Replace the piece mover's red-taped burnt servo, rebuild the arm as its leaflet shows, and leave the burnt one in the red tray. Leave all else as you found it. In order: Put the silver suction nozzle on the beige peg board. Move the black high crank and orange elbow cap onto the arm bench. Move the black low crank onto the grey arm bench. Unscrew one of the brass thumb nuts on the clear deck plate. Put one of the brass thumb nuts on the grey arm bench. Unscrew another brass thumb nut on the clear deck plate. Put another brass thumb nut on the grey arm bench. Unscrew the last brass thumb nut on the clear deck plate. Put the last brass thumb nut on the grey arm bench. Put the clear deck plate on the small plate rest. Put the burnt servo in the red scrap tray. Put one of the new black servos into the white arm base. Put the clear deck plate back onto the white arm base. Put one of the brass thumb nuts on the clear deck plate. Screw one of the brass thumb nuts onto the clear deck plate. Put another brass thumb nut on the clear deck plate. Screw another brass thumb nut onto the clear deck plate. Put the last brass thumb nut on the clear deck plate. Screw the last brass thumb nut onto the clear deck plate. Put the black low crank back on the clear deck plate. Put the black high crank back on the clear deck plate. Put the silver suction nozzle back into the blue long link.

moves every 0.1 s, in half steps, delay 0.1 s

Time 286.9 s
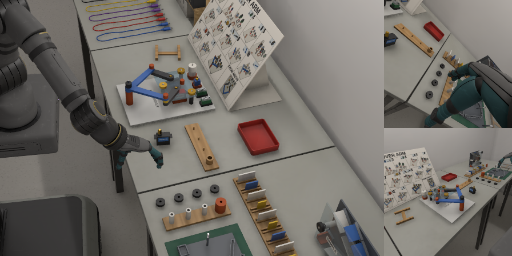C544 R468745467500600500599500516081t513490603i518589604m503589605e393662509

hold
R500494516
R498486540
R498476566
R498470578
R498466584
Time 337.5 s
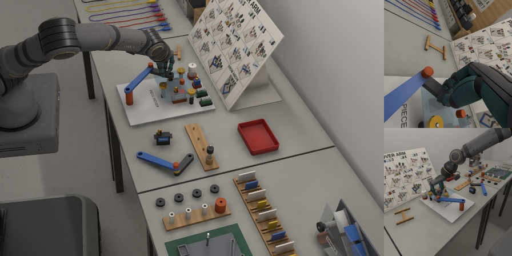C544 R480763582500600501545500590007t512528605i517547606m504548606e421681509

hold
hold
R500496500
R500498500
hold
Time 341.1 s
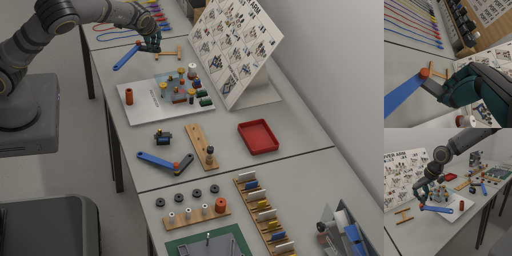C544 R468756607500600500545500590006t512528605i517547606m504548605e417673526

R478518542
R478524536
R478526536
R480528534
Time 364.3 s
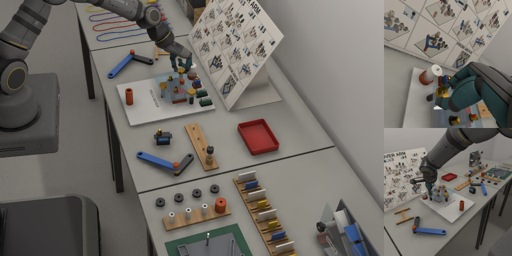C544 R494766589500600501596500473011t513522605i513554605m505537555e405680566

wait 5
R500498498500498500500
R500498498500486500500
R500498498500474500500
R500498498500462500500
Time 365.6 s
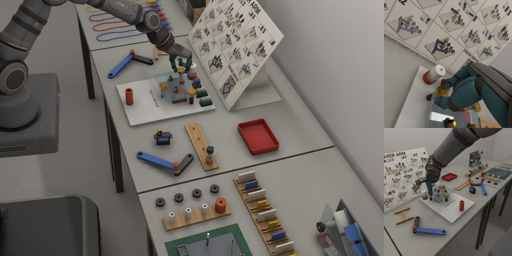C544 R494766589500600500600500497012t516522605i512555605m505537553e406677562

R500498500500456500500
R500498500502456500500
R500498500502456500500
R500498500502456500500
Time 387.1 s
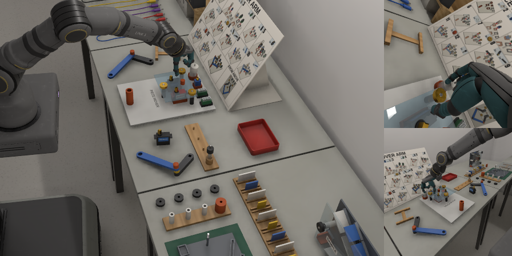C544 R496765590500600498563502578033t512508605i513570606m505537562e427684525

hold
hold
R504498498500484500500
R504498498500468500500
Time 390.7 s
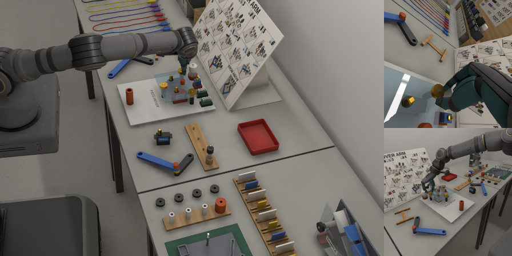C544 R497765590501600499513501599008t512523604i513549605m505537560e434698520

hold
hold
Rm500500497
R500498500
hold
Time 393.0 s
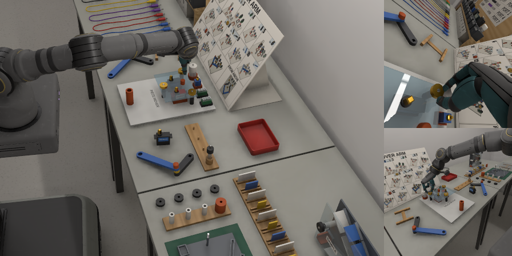C544 R497765590501600499512501599007t512524604i514549606m506537554e434699520

R500498500500480500500
R498498500500474500500
R498498500500472500500
R498498500500472500500
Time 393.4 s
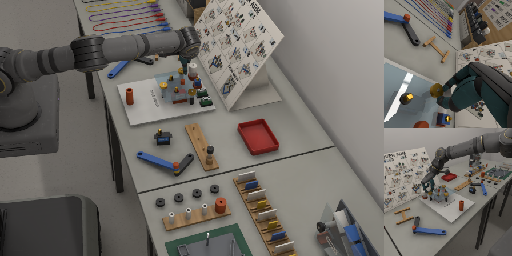C544 R497765590501600499505501600006t512524604i514549605m506537554e435701521

R498500500500472500500
R500500500500472500500
R498500500500472500500
R500498500500472500500
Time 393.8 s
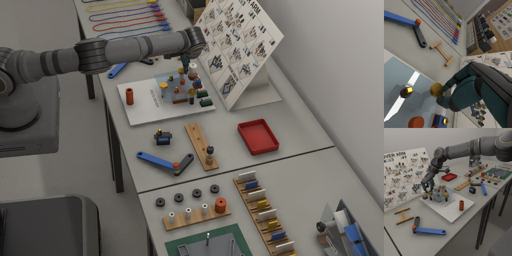C544 R497765590502600499490501599006t512525604i514548605m506537554e437705524

R498498500500472500500
R498498498500472500500m500501499
R500500500500470500500
R500500500500470500500
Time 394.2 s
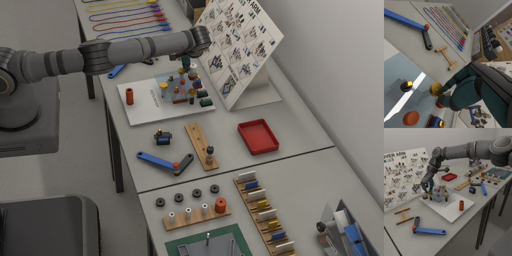C544 R497765591502600500473501596002t512528603i514547605m506538553e438710530

R498500500498470500500
R498500498498472500500
R498498498498480500500t501503500
hold
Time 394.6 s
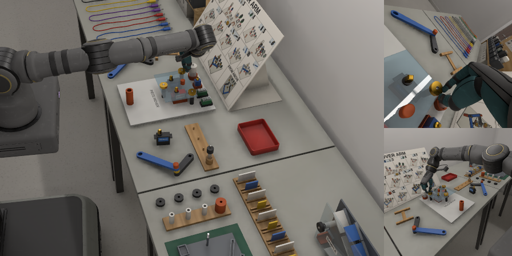C544 R498765591502600500459501591000t512530603i514546605m506538553e437717541

R500498498500506500500
Rt501504499i501493498
hold
Ri501493498
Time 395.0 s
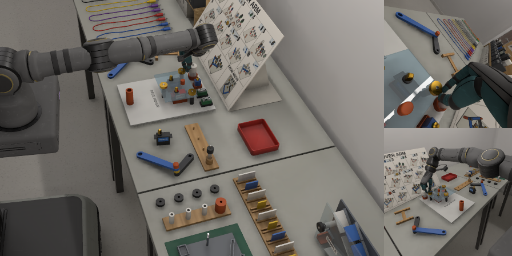C544 R498765591502600500459501591000t512530603i514545605m506538553e438716539

hold
R500498498500500500500t501504499i501493497
hold
hold
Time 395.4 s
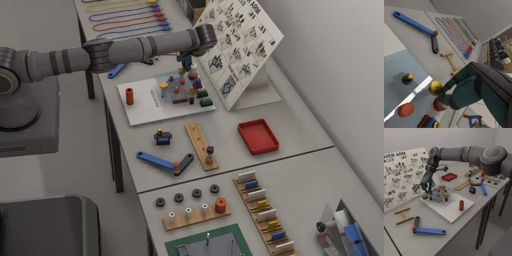C544 R498765591502600500460501592000t512530603i514545605m506538553e438716539

R498496498
R500494496i501494498
hold
R500494496
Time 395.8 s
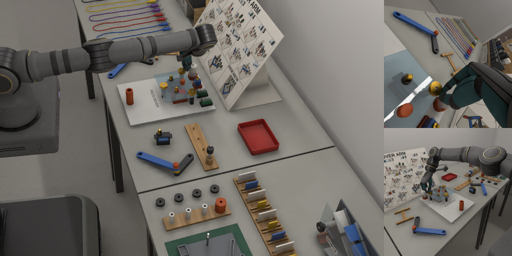C544 R498765591502600500459501591000t512532603i514544604m506538553e438716540

R500494496
hold
hold
R500496496
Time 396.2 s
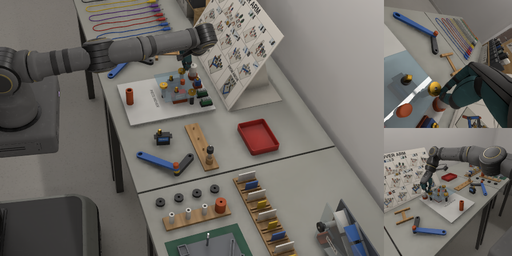C544 R498764591502600500459501591000t512533602i514543604m506538553e438716540

R500496498
hold
hold
hold
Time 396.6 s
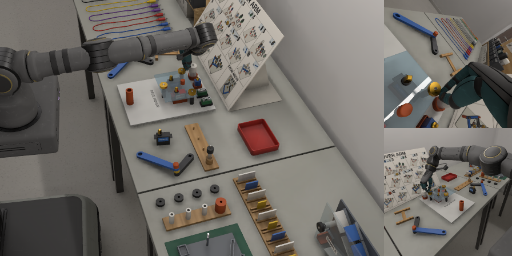C544 R498764591502600500460501592000t513532603i514542604m506538553e438715539

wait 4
Rt500499502i499501502m500499510
Rt500500502i500500501
R500500498i500500501
R500498498500502500500t500504500
R496488498500510502500t500505500
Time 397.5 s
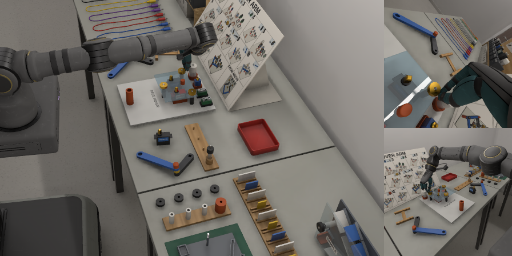C544 R498764591502600500460501592000t512531605i514542605m506537562e438715539

R494482498500520504500t501504499i501497499
R492480496500530504500t501508497i501492497m500500498
R490486494502536502500t502512495i502488495m500500497
R488492492502542502500t502514495i502487494
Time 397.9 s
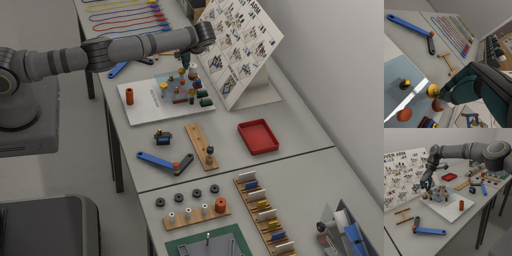C544 R497762591501600500467501594000t512533605i514542605m506537562e438711534

R488496490502544500500t502515495i503486494m500500497
R488496490500544500500t503516494i503484493m500500497
R488496490500544500500
R488496492500544500500m500500497
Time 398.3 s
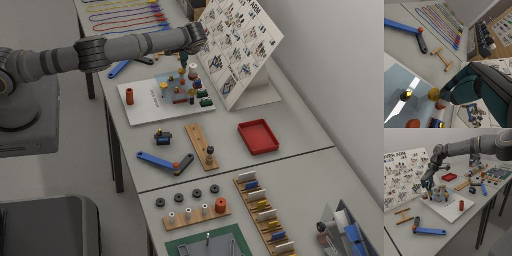C544 R495761590500600500489500599000t511535604i514541605m506537558e436702523

R490496492502544500500t503508498i501494498
R490496490502544500500t503507498i501496498
R490496490500544500500m500500501
R490496490500544500500t502506498i500497499m500500502
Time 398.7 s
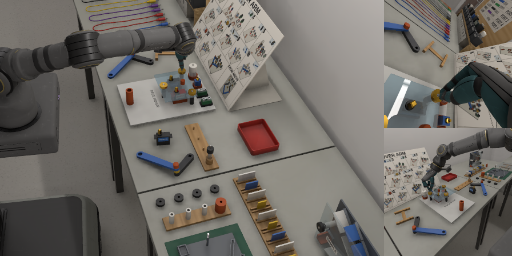C544 R494761589500600500512500599000t511534605i514541605m506537556e432694518

R490496492500540500500t502503500i500501501m500500504
Rm500500504
Rt503514496i502490496m500500502
Rt502510497i501493498m500500499
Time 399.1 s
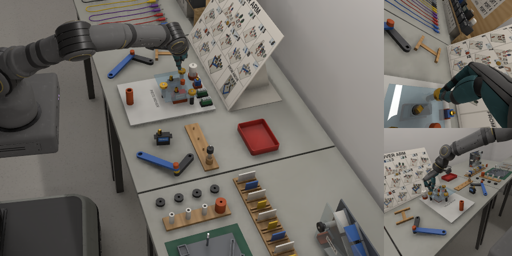C544 R492760588500600500533500594000t511533605i514542605m506537559e428687517

R500498498500502500500t501502499i499500500m500500499
Rt502503499m500500501
Rm500500502
Rt503517494i502486494m500500501
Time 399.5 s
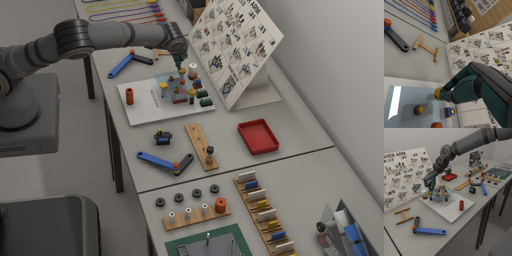C544 R492760588500600500535500594000t511534605i514542605m506537559e427686517

Rt503517494i503485494m500500497
Rt504515495i501492497m500500497
Rt517517494i499507502m499499508
Rt533525486i499538502m498511534
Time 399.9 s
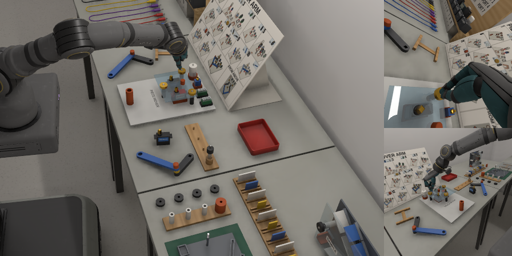C544 R492760588500600500535500594000t509537604i515541605m506537558e427686517

Rt540534475i503563490m497551547
Rt529537467i506569473m499588522
Rt509531468i508548474m500580500
Rt499520479
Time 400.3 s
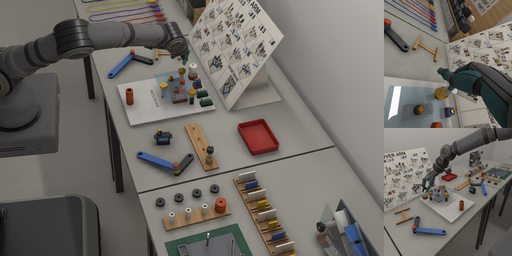C544 R492760588500600500535500594017t553572578i518606595m503597605e427686517

Rt495510489i503505495m501513490
Rt498498501i497490509m500489506
Rt497485509i492463521m499451514
Rt489472511i492437519m500421492
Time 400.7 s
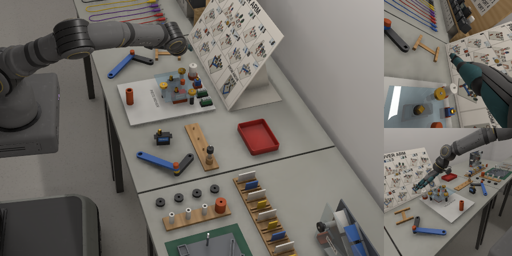C544 R492760588500600500535500594020t548586563i521614589m504622593e427686517

Rt479463505i496437509m502428465
Rt475466497i500459501m503458459
Rt480475494
Rt489487496i500496499
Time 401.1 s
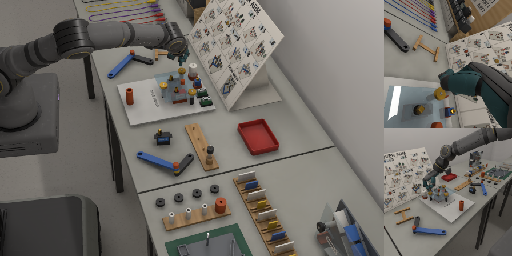C544 R492760588500600500535500594000t530552572i514549607m505539572e427686517

Rm500499497
R500500500i500497499
R500506500t499499499i500497499
R498510500t499499499
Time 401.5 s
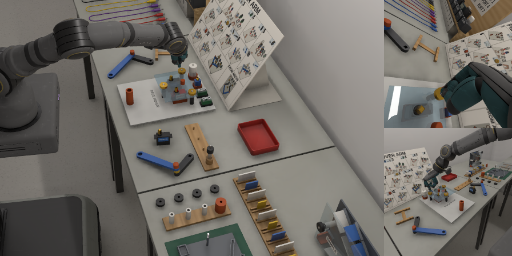C544 R492760588500600500535500594000t519539568i514543605m505536563e427686517

R498512500t499499499
R498510500t499499500
R498510500t499499500
R500508500
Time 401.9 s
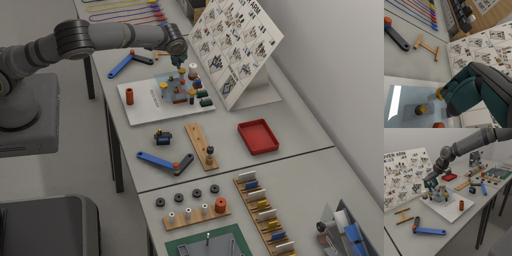C544 R492762588500600500535500594000t519538567i514540605m505536563e428687517

R500508498i500501500
R500506498
R500506498
R500506498i500501501
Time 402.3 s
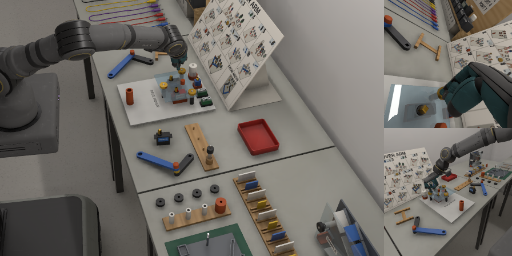C544 R492763588500600500535500594000t518537568i515539604m505536563e428687517

R500506500
hold
R500500498
Ri499500500
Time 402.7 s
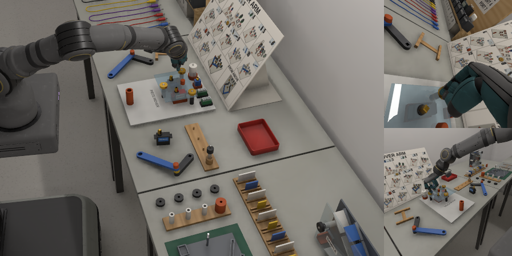C544 R492763588500600500535500594000t518537568i515539604m505536563e428688517

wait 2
R500500500i500502501
hold
R500500498
R500500494i499502501
R500500490
R504502488
R508502486
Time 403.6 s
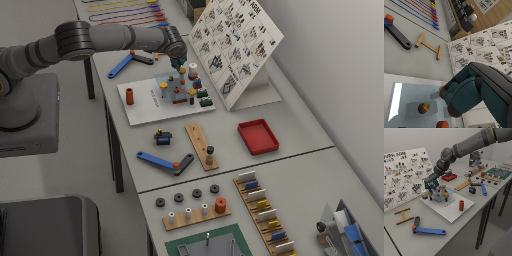C544 R492763587500600500535500594000t518537568i514541605m505536563e428688516

R514502488
R516502490
R518502494i500499500
R518500500
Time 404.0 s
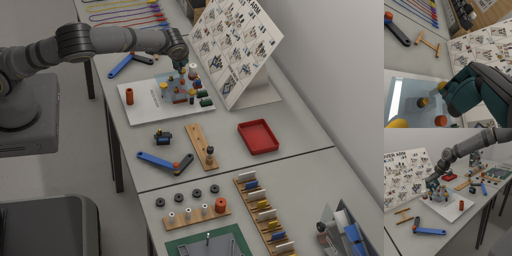C544 R493764585500600500535500594000t518537568i515540604m505536563e428688516

R516500504i500501500
R514502508i499503501
R510502512i499503501
R508502514i499503501
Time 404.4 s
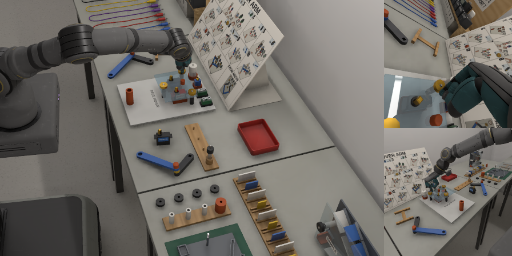C544 R496764586500600500535500594000t518537568i515536603m505536563e430690517

R504502518i499505502
R500502518
R496500520i499507503
R490500520i498511504
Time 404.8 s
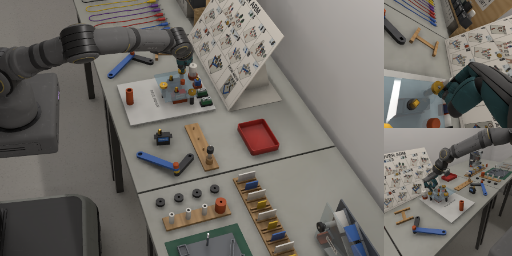C544 R496764588500600500535500594000t518537568i515535602m505536563e430691519

R488502514i498509503
R484504510i498509503
R480502510i498512503
R476502508
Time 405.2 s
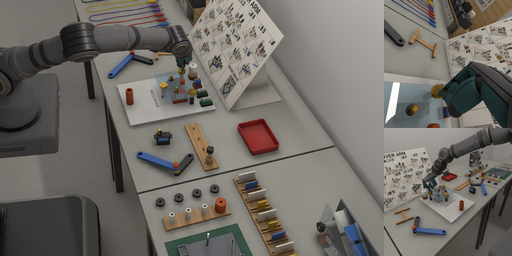C544 R496764589501600500536500593000t518537568i515536603m505536563e430690519

R474502504
R476502500i498510503
R478504496i498510502
R480504492
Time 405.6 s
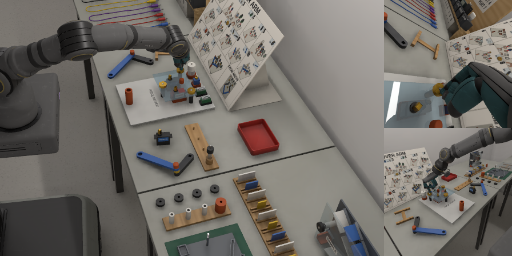C544 R494763588501600500536500593000t518537568i514543605m505536563e429688518

R486504490i499505501
R490504488
R494504488
R500504488
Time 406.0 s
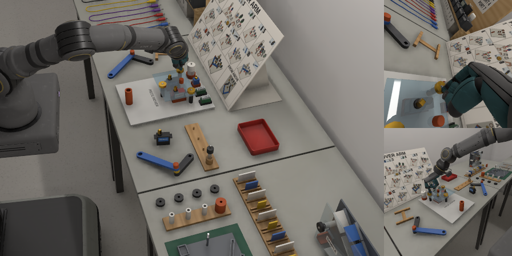C544 R493763587501600500536499593000t518537568i513550607m505536563e428687516

R506504490
R510502490i500497499
R516502492i500495499
R518504494i501495499
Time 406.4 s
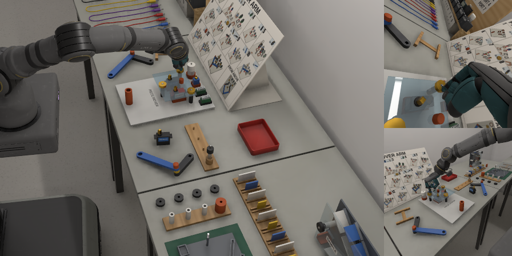C544 R493763586500600500535499594000t518537568i513548607m505536563e428688516

R516502502i501495499
R514502506i501495499
R510500512
R508500514
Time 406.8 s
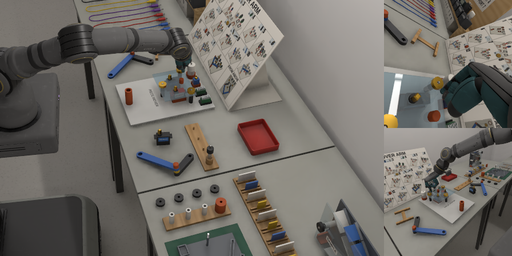C544 R496764586500600500535500594000t518537568i514541605m505536563e430690517

R504502514
R500502516
R494504514
R490504512
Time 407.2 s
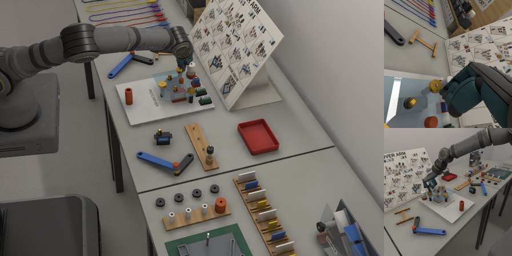C544 R496764588500600500535500594000t518537568i515539604m505536563e430691519

R486504512
R480504512
R476504510
R474502506
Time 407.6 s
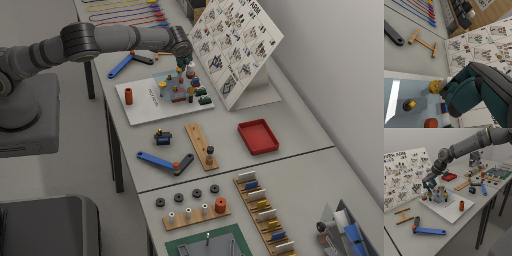C544 R496764589501600500536500593000t518537568i515537604m505536563e430690519

R476502500
R476502496i499503501
R478504492i499503501
R480504490
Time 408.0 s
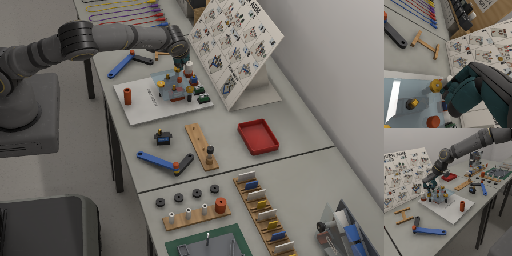C544 R494764589501600500536499593000t518537568i514542605m505536563e429689518

Ri500498499
Ri500497499
hold
R488506500i501494498
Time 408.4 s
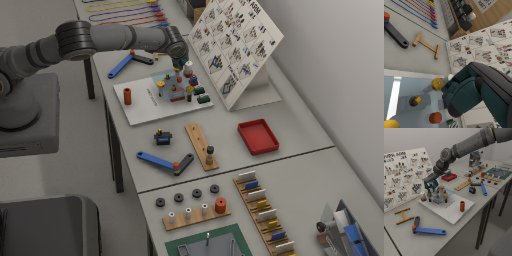C544 R493763587501600500536499593000t518537568i513548607m505536563e428688517

Ri501492498
Ri501491498
Ri502490497
R492502502
R496498502i502489497
R496494502i502488496
